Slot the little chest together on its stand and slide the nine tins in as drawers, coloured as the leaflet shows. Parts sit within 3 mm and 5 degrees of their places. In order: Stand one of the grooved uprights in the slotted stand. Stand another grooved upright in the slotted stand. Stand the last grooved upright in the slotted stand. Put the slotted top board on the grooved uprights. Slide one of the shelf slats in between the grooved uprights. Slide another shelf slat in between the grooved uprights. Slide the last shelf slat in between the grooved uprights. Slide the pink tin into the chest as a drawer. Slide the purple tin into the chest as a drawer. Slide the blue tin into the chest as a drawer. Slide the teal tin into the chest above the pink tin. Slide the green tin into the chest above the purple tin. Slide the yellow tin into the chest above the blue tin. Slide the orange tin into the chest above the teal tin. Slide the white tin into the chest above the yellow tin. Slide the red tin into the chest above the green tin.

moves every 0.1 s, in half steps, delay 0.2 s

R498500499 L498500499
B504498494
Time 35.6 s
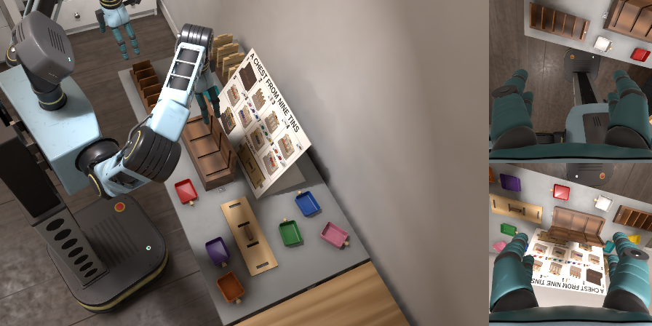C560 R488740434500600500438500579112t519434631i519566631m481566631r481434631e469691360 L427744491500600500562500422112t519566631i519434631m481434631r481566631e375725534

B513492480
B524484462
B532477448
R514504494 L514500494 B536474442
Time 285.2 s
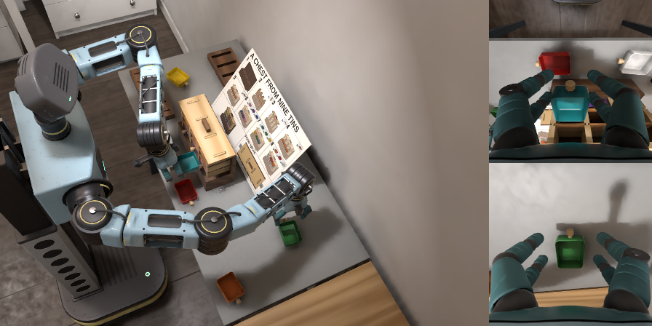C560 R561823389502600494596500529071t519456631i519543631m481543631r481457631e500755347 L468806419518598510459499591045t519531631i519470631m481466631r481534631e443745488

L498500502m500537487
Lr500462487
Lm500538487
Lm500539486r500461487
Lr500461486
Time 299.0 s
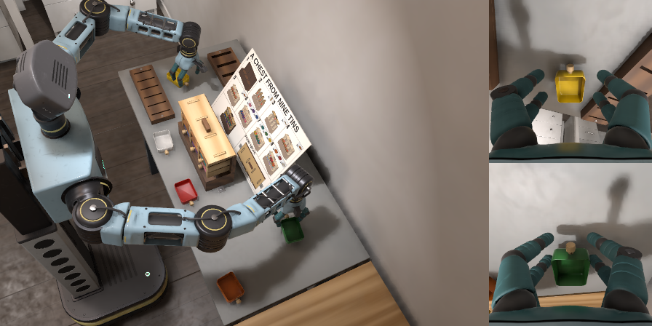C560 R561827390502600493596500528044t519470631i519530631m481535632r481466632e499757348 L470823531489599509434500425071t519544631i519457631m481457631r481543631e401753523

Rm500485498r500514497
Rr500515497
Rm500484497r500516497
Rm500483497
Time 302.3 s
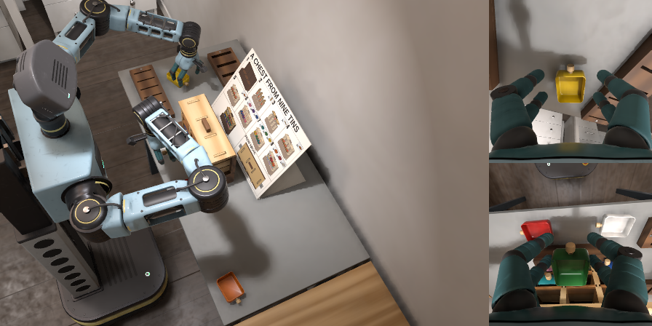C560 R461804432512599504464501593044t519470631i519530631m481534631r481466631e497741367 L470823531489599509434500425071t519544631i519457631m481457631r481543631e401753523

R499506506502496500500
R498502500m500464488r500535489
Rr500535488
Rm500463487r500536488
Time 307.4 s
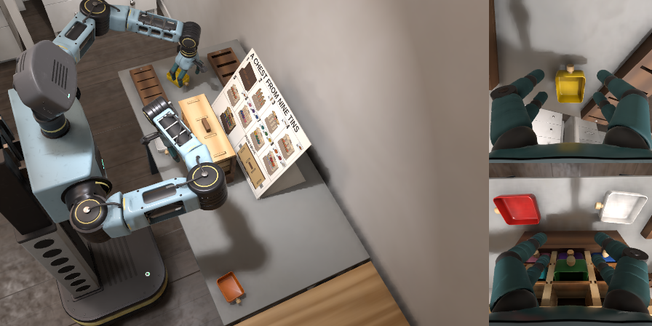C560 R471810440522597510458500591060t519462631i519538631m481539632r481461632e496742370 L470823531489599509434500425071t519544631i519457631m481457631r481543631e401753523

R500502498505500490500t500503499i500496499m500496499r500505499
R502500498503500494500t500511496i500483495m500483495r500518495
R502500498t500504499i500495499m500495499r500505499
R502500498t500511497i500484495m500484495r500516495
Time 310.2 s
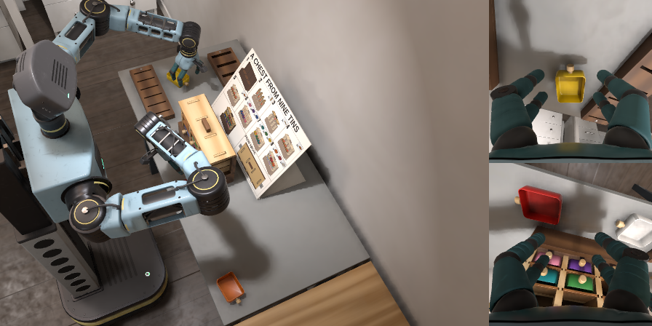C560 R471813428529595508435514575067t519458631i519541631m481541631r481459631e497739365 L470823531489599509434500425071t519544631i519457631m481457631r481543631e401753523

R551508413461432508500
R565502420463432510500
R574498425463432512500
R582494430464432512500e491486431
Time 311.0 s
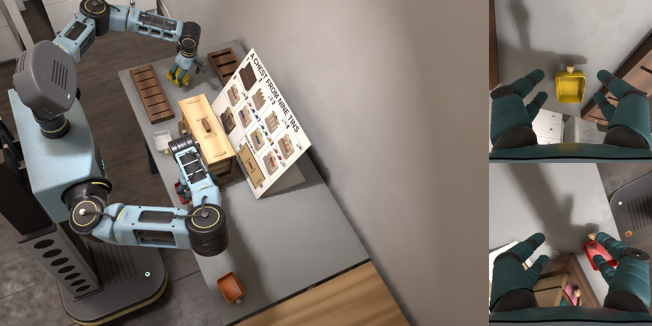C560 R492814401521597487402521497069t519458631i519542631m481542631r481458631e498735339 L470823531489599509434500425071t519544631i519457631m481457631r481543631e401753523

R568492447474446515500
R555494458478456514500
R542496466485468510500
R527496477489478507500
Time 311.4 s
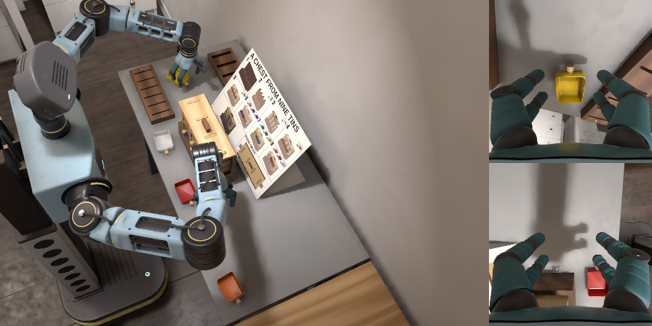C560 R505813391517596478409507460069t519458631i519542631m481542631r481458631e496735331 L470823531489599509434500425071t519544631i519457631m481457631r481543631e401753523

R516498486494486503500
R509498491
hold
hold
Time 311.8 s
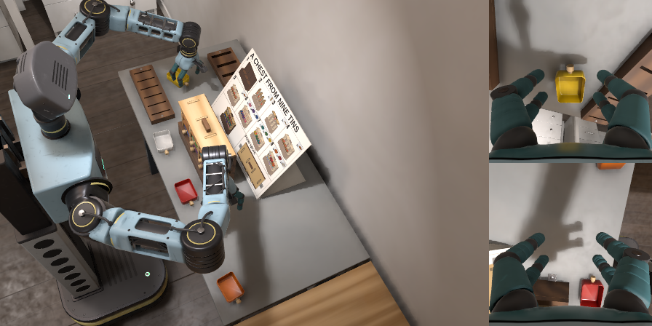C560 R510812388516595474414501449069t519458631i519542631m481542631r481458631e495735329 L470823531489599509434500425071t519544631i519457631m481457631r481543631e401753523

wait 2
L498508498
L498520498
L500536498
L500548500500500498500
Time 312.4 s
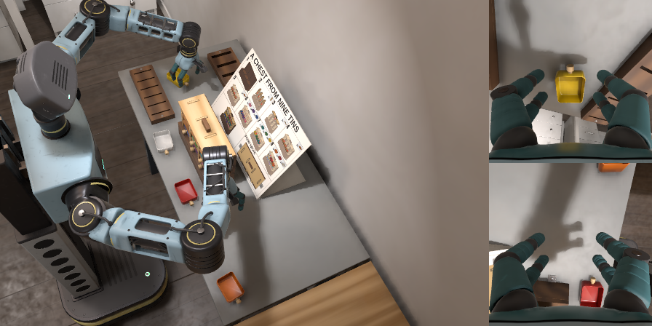C560 R511812387516595474415500448069t519458631i519542631m481542631r481458631e495735329 L470823531489599509434500425071t519544631i519457631m481457631r481543631e401753523

L500548500
L498544500t500494500i500506500m500506500r500494500
L498532498t500488500i500512500m500512500r500488500
L498522498t500488500i500512500m500512500r500488500
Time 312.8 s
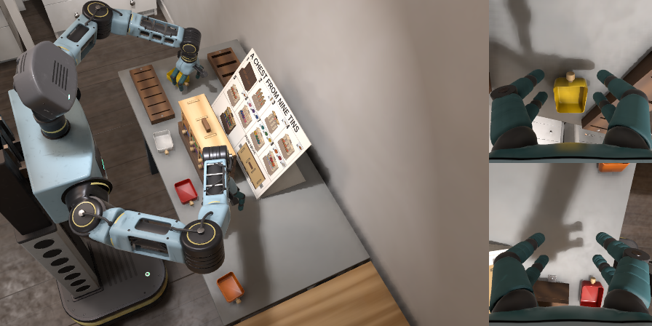C560 R511812387516595474415500448069t519458631i519542631m481542631r481458631e495735329 L471831531489599509434500425071t519544631i519457631m481457631r481543631e402756522

Lt500494499i500510499m500510499r500490499
Lt500487497i500521495m500523495r500477495
Lt500481494i500531489m500535489r500465489
Lt500486497i500522493m500530492r500470492
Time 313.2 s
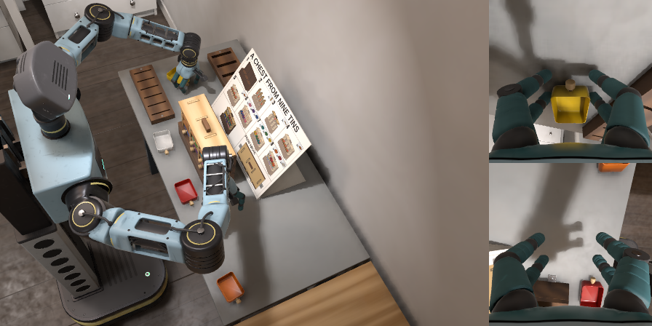C560 R511812387516595474415500448069t519458631i519542631m481542631r481458631e495735329 L471835531490599509434500425048t519532631i519468631m481465631r481535631e403758522

Lt500509503i500486504m500504500r500496500
Lm500505500r500495500
L498496498r500494500
L498492498m500507500r500492500
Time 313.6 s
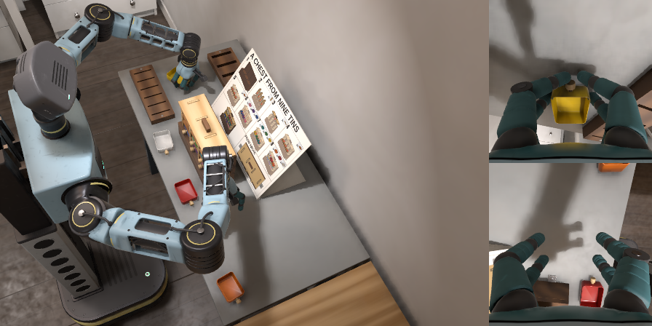C560 R511812387516595474415500448069t519458631i519542631m481542631r481458631e495735329 L471835531490599509434500425013t519519628i519490625m481466631r481534631e403758522

L498484498m500508500
L498474500m500509500r500491500
L498462500m500510499r500490499
L498452498m500511499r500489499
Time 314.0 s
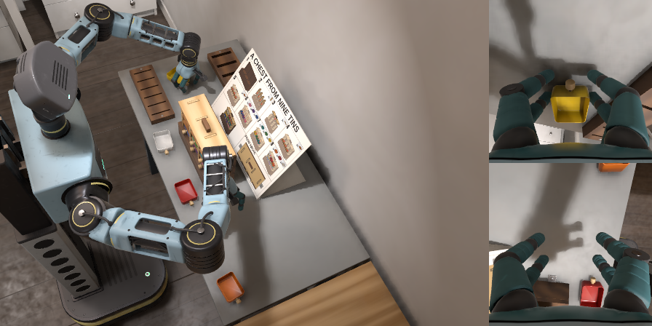C560 R511813387516595474415500448069t519458631i519542631m481542631r481458631e495735329 L471835531490599509434500425044t519530631i519470631m481465631r481535632e403758522

L498454498m500512498r500488498e500480502
L498464498m500513498
L498478498r500487498
Lm500514498r500486497
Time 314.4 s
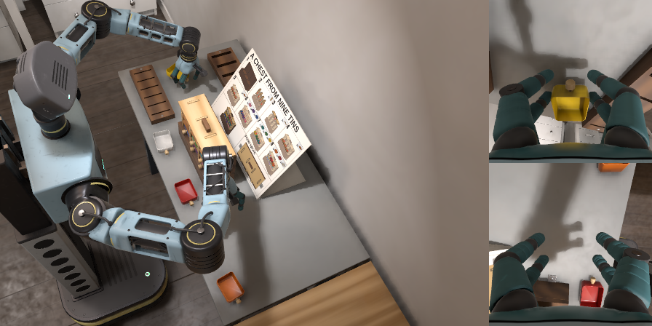C560 R511812387516595474415500448069t519458631i519542631m481542631r481458631e495735329 L471828531490599509434501425045t519530631i519470631m481465632r481535632e401755523

Lm500515498
Lm500516497r500485497
Lr500484497
Lm500517497
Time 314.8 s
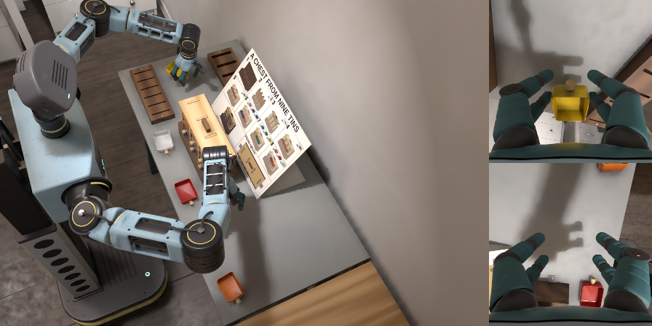C560 R511812387516595474415500448069t519458631i519542631m481542631r481458631e495735329 L471825531490599509434500425045t519530631i519470631m481465632r481534632e401754523

L503494494498506500500m500518496r500483496
L507486487498514500500m500519496r500482496
L515470473498530498500
L523454458496546498500m500520496r500481496
L530440445496562498500r500480496
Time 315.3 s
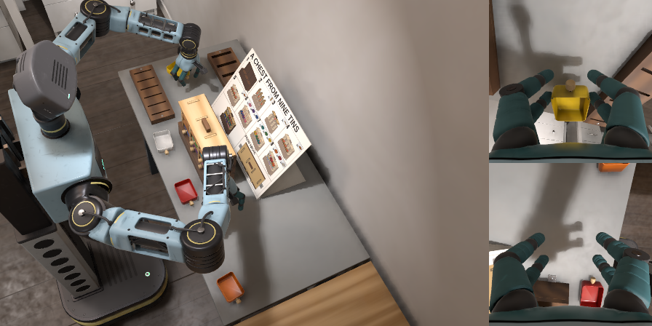C560 R511812387516595474415500448069t519458631i519542631m481542631r481458631e495735329 L471824529491599509430500428045t519530631i519470631m481466632r481535631e401754523

L533434437494572497500m500521495r500479495
L533430431496576498500
L534430429496578496500m500522495r500478495e523472490
L534428429498578496500m500523494r500477495
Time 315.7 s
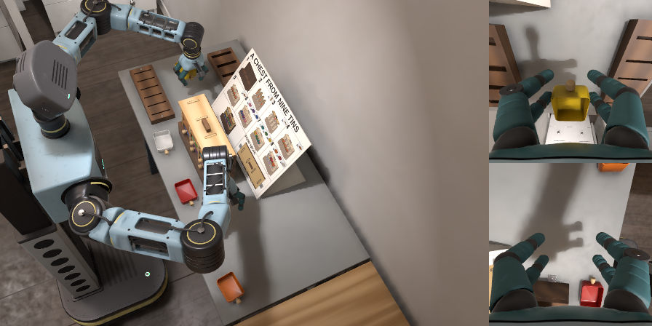C560 R511812387516595474415500448069t519458631i519542631m481542631r481458631e495735329 L476816522495599509412500452045t519531631i519470631m481466632r481534631e403751522

L534428429500578496500
L534428427500578498500m500524494r500476494
L534428429502578498500r500475494
L532432427502578496500m500525493
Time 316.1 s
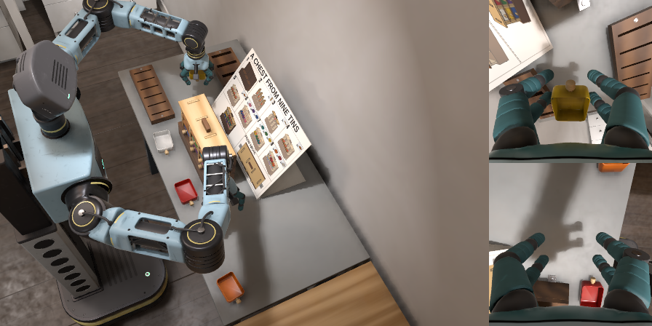C560 R511812387516595474415500448069t519458631i519542631m481542631r481458631e495735329 L483802509502600509400502503045t519531631i519470631m481466631r481534631e407747521

L530436423504578496500m500526493r500474494
L527444416505578494500r500473493e537474478
L523450412507578495500m500527493
L520460408509576495500r500472493
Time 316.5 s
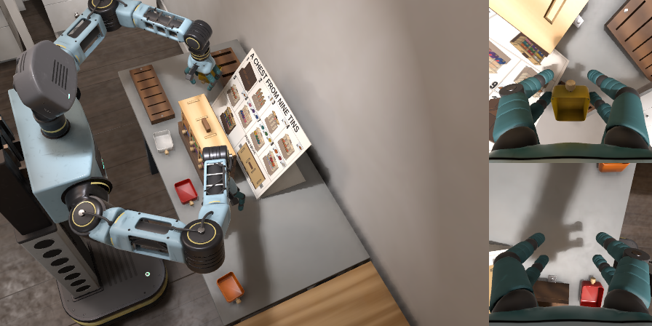C560 R511812387516595474415500448069t519458631i519542631m481542631r481458631e495735329 L490791496508599509412503548045t519531631i519470631m481466631r481534631e412743518

L516464407508572497500m500528492r500471492
L513472419508562497500
L509478437506548497500m500529492r500470492
L504486460504532496500m500529491r500469491
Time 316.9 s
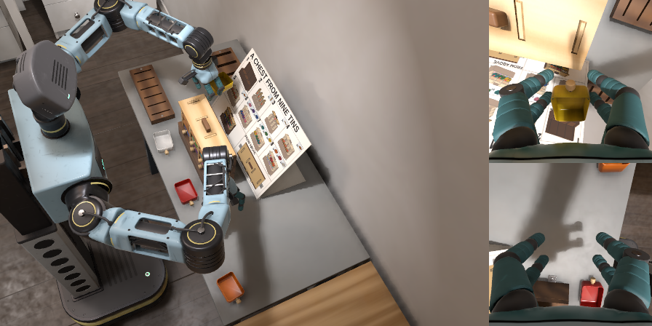C560 R511812387516595474415500448069t519458631i519542631m481542631r481458631e495735329 L494784481514599509441501581045t519531631i519470631m481466631r481534631e419739514

L502492480m500530491
Lr500468491
Lm500531491
Lm500531490r500467490
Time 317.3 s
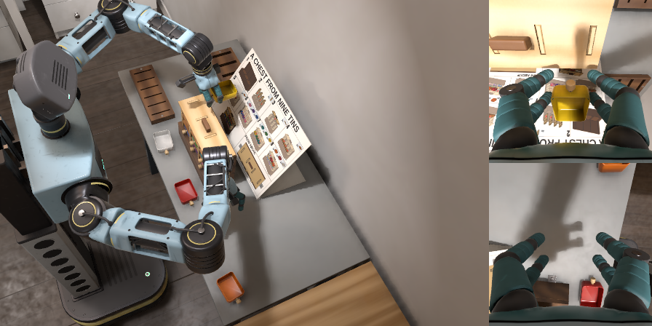C560 R511813387516595474415500448069t519458631i519542631m481542631r481458631e495735329 L495782474517598508457500590045t519531631i519470631m481466631r481534631e422738512

Lm500532490r500466490
hold
Lm500533489r500465489
hold
L496500500m500534489r500464489
Lm500534488r500464488
Lm500535488r500463488
hold
Lm500536487r500462487
hold
Lm500537487r500461487 B499500500
Lr500461486 B493502500
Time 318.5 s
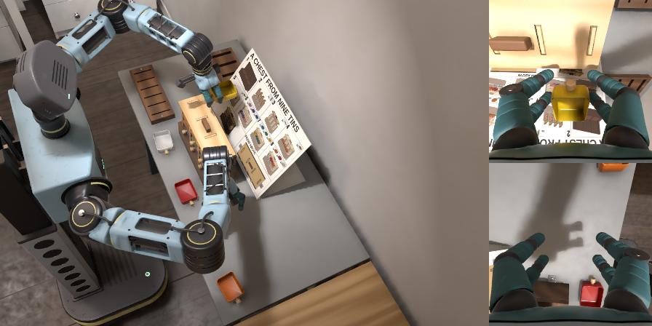C560 R511812387516595474415500448069t519458631i519542631m481542631r481458631e495735329 L495782474517598508457500590045t519531631i519470631m481466631r481534631e422738512

Lm500538486r500460486 B480506500
B466510500
L486492501m500539486r500459485 B455513501
B447515501
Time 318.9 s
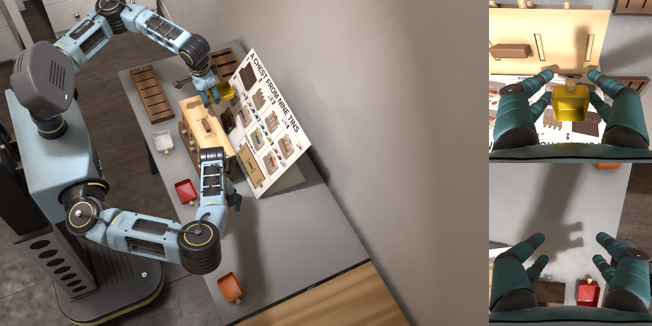C560 R506813386516595474415500448069t519458631i519542631m481542631r481458631e492735329 L491782473517598508457500590045t519531631i519470631m481466631r481534631e418738511

R496498502 Lm500539485r500458484 B442516500
Lm500540485 B442516500
B447515501
Lm500541485 B454513501
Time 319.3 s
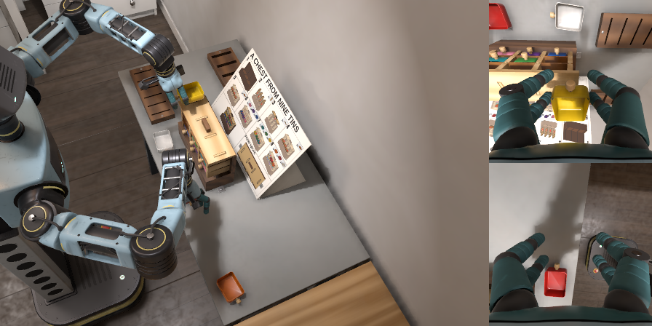C560 R481812383517595474415500448069t519458631i519542631m481542631r481458631e469735325 L465781470518598508457500590045t519531631i519470631m481466631r481534631e396738508

B464510500
B477507500
Lm500542484
hold
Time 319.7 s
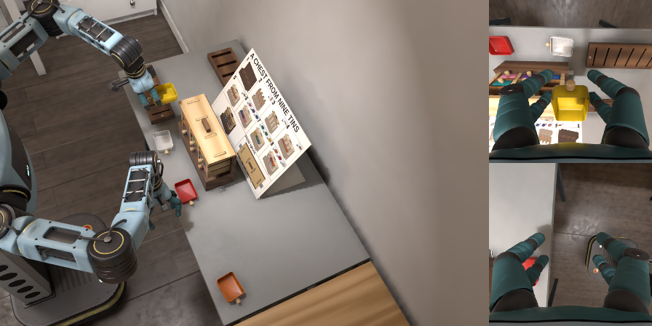C560 R462812380517595474415501447069t519458631i519542631m481542631r481458631e449735323 L446781467518598508457500590045t519531631i519470631m481466631r481534631e376738505

hold
hold
hold
hold
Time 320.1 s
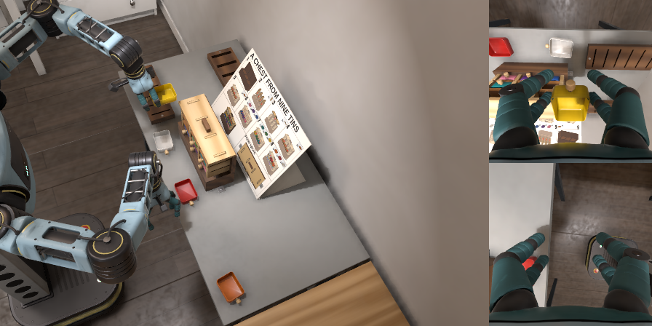C560 R463813380516595474415500447069t519458631i519542631m481542631r481458631e447735323 L447782468517598508457500590045t519531631i519470631m481466631r481534631e373738504

hold
hold
hold
hold
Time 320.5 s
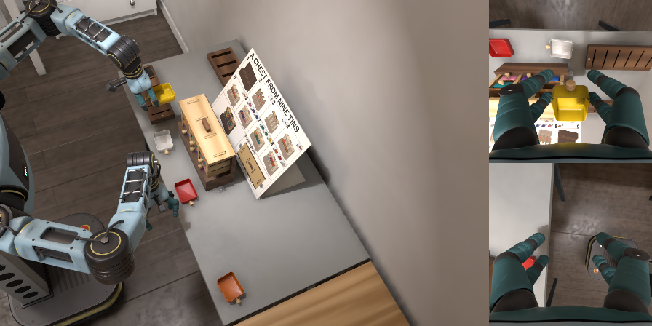C560 R462812380517595474415500447069t519458631i519542631m481542631r481458631e447735322 L446781467517598508457500590045t519531631i519470631m481466631r481534631e373738504

hold
hold
hold
hold
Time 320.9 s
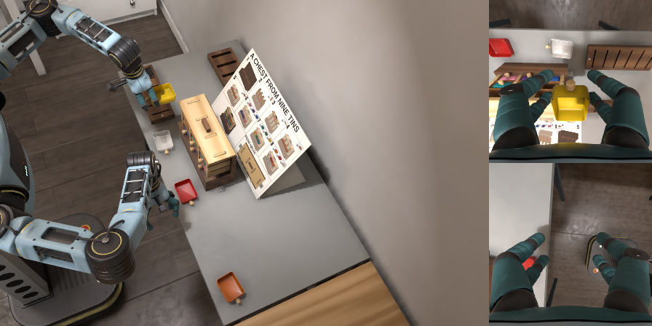C560 R462812380516595474415500447069t519458631i519542631m481542631r481458631e447735322 L446782467517598508457500590045t519531631i519470631m481466631r481534631e373738504

L495514487
L493530475
L495558457500502498500
L502582444
L514596441498502498500
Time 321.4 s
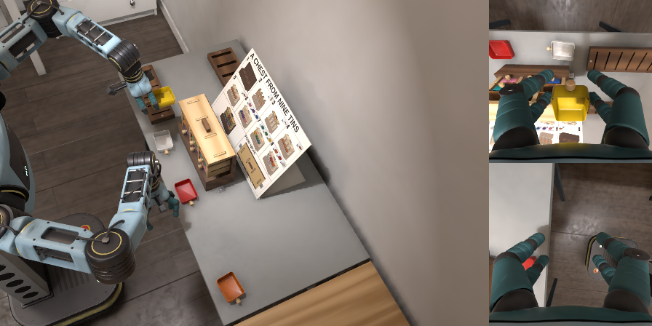C560 R462812380516595474415500447069t519458631i519542631m481542631r481458631e447735322 L446785465518598508457500590045t519531631i519470631m481466631r481534631e374739504

L526596447498502498500
L530580461
L527562471e525524477
L518540484
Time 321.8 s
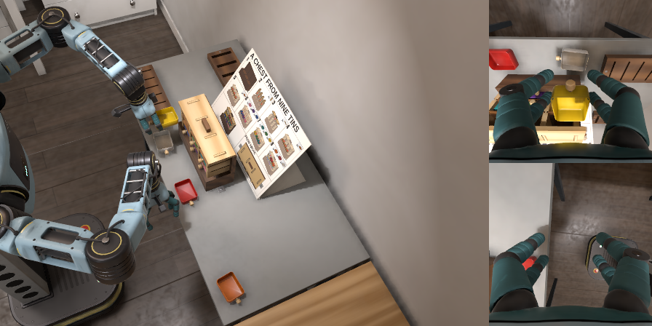C560 R462813380516595474415500447069t519458631i519542631m481542631r481458631e447735322 L449800456518598508458500591045t519531631i519470631m481466631r481534631e379745501

L511524489
hold
L500504498500502498500
hold
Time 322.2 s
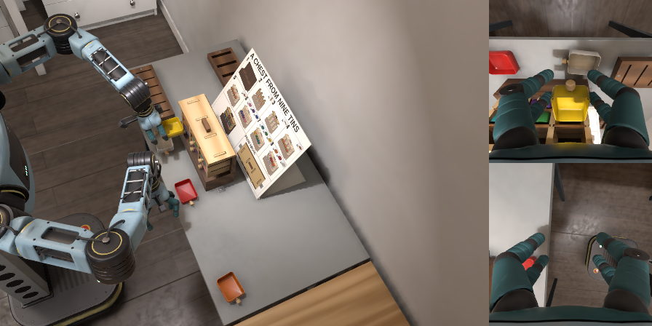C560 R462813380516595474415500447069t519458631i519542631m481542631r481458631e447735323 L453808453519598508458501591045t519531631i519470631m481466631r481534631e383748497

hold
hold
L500498502
L504498502
L508500505
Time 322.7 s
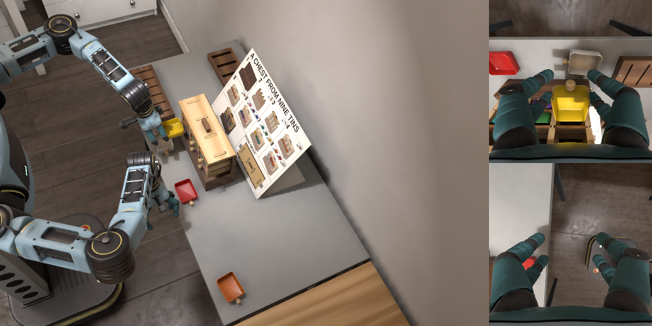C560 R462813380516595474415500447069t519458631i519542631m481542631r481458631e447735323 L453808453519598508459501591045t519531631i519470631m481466631r481534631e383749497

L511502505
L513502507498498500500
L517502508
L519500510
